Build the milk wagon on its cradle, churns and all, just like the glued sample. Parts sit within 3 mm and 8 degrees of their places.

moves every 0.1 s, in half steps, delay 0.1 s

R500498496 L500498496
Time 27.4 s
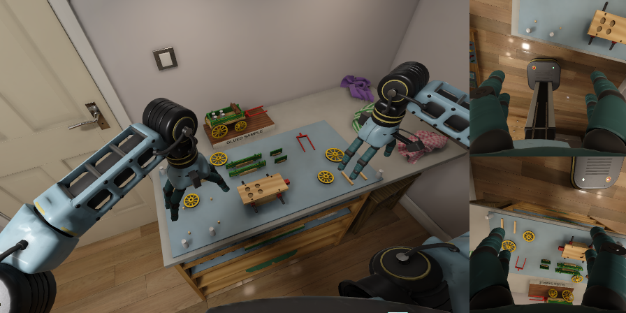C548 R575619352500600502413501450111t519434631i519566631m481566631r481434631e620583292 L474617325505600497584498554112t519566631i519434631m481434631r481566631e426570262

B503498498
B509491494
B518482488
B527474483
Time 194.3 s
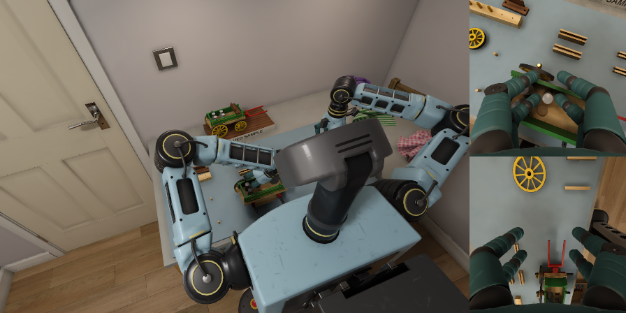C548 R576658407497600500532501405064t519460631i519541631m481540631r481460631e639612367 L508678385468585543578498563023t519520631i519480631m481481631r481519631e456599345

L498478499
L499466497
L497460497
L498466495
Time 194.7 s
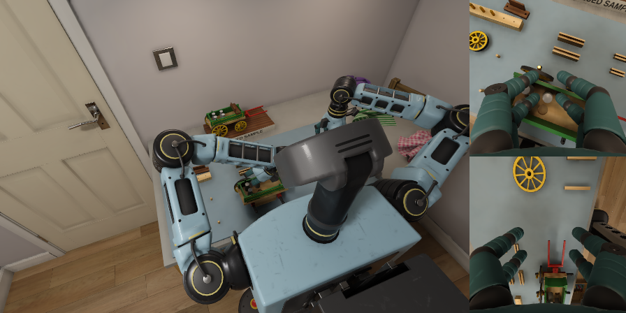C548 R576658407497600500532501405064t519460631i519541631m481540631r481460631e639612367 L508673385468585543578498563023t519520631i519480631m481480631r481520631e455597344

L499478497
hold
hold
hold
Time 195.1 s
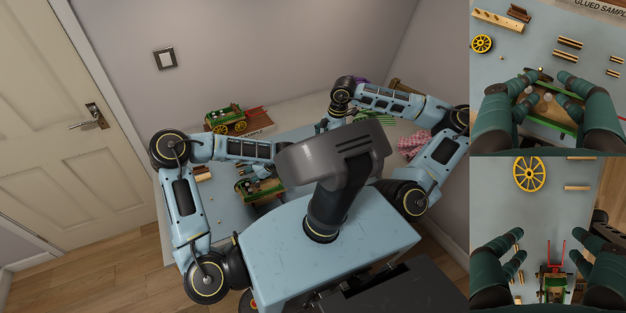C548 R576658407497600500532501405064t519460631i519541631m481540631r481460631e639612367 L508670385468585542578498563023t519520631i519480631m481480631r481520631e454596343

L480498491
L457496483498500499500e463490479
L425492472495500496500
L397488462492500493500
L373486456489500490500
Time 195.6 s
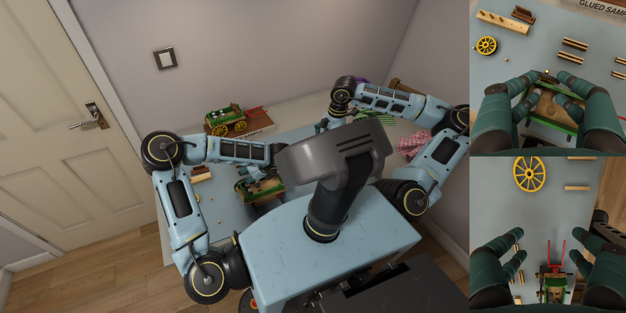C548 R576658407497600500532501405064t519460631i519541631m481540631r481460631e639612367 L502670383469585542578498562023t519520631i519480631m481480631r481520631e448595340

L358488451487500489500
L351488449485500488500
L349488448485500488500
L348486450485498488500e404560338
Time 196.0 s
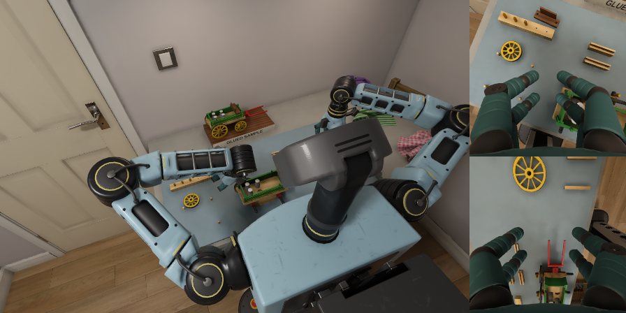C548 R576658407497600500532501405064t519460631i519541631m481540631r481460631e639612367 L476667374476590535578497562023t519520631i519480631m481480631r481520631e419601314

L348484450484498490500e428568340
L354486452486500491500e452572350
L365488456489500494500
L392492465493500496500
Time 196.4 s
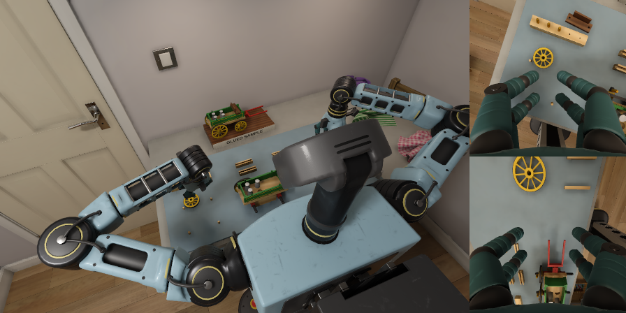C548 R575658407497600500532501405064t519460631i519541631m481540631r481460631e639612367 L451665365483595528578496562023t519520631i519480631m481480631r481520631e409614287

L422494473
L457496485497498501500
hold
hold
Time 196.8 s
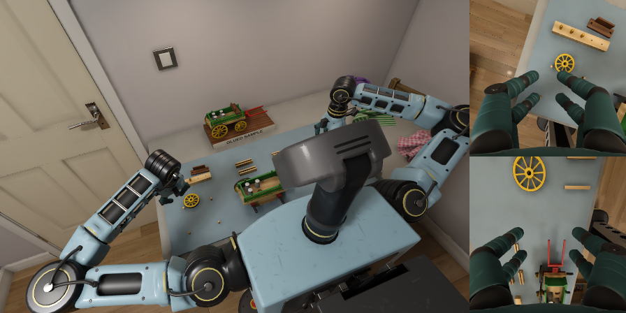C548 R575658407497600500532501405064t519460631i519541631m481540631r481460631e639612367 L438664361484595525578496562023t519520631i519480631m481480631r481520631e408619279

L501498498
hold
hold
hold
hold
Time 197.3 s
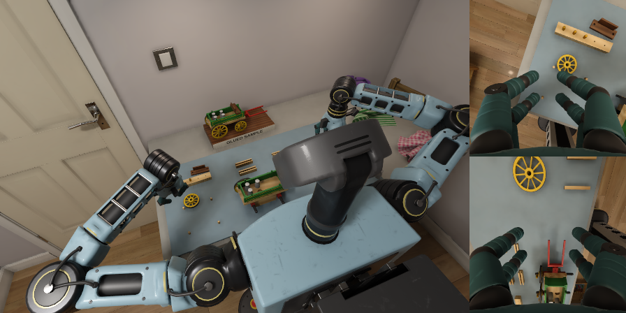C548 R575658407497600500532501405064t519460631i519541631m481540631r481460631e639612367 L438664361483595525578497563023t519520631i519480631m481480631r481520631e408619279

L503498499
hold
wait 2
B499500500
B490500500
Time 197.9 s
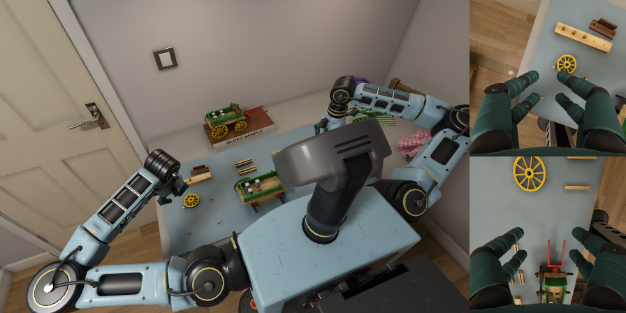C548 R575658407497600500532501405064t519460631i519541631m481540631r481460631e639612367 L438664361483595525578497563023t519520631i519480631m481480631r481520631e408619279

B476501501
B465502501
B464502501
B474501501
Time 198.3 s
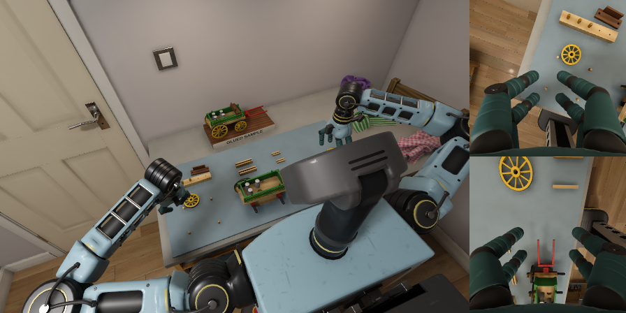C548 R579657394497600500532501405064t519460631i519541631m481540631r481460631e643612355 L442663347483595525578497563023t519520631i519480631m481480631r481520631e412619266

hold
hold
hold
hold
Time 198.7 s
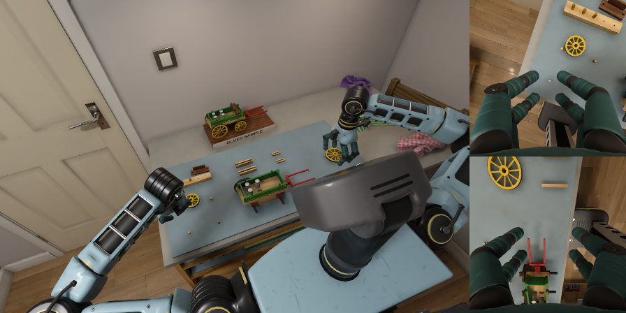C548 R579658394498600499532500405064t519460631i519541631m481540631r481460631e643612353 L442664347483596524578497563023t519520631i519480631m481480631r481520631e412619264

hold
hold
hold
hold
